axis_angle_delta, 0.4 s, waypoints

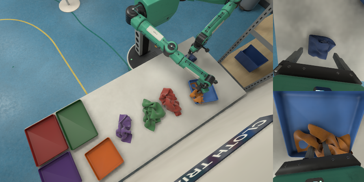R 804 -36 807, 0 0 -100, 99 -17 0, 27. L 505 123 863, 0 -1 -100, 5 -100 1, 109. Base. Camera 919 -716 2015, -31 17 -94, 52 85 -1

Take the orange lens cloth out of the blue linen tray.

right position: 0.0 0.1 0.0; rotation: -0.53 0.84 -0.13 0.2; gripper: 0.8
left position: 0.0 0.0 0.0
base: 0.0 0.0 0.0
